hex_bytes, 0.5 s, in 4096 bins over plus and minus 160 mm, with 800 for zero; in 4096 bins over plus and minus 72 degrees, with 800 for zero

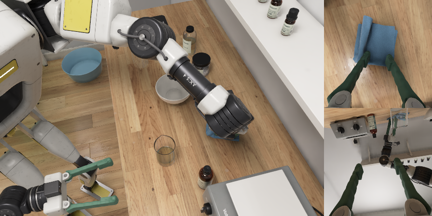R -178 637 242, 97 2 24, -24 0 97, 90. L 182 805 477, 8 93 35, 98 0 -21, 45. Camera 828, -5 80 60, 100 6 0

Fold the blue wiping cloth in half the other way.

8008008008008008004609247E06797637FD99CADB
